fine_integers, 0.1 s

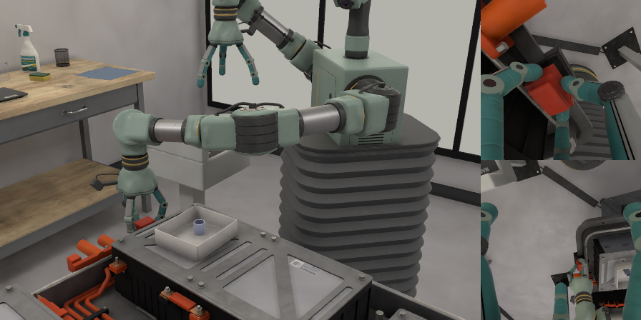R 383 9 357, 0 0 -100, 0 100 0, 142, tips 0 -82 147, 71 41 147, -71 41 147. L 624 243 69, 0 -1 -100, 64 -77 1, 36, tips 0 8 144, 29 -15 146, -32 -16 146. Camera 567 1371 681, -15 -91 -38, -99 16 0
38320,909,35683,9,-31384,23,14210,0,-8181,14669,7068,4080,14675,-7069,4079,14675,62354,24292,6887,29503,10622,4,3569,0,844,14413,2932,-1495,14574,-3244,-1600,14635

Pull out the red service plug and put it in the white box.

38380,895,35677,9,-31392,11,14210,0,-8180,14669,7068,4079,14675,-7068,4079,14675,62399,24269,7456,29509,10634,-7,2083,0,-1160,13102,-18,51,13025,5,48,12985
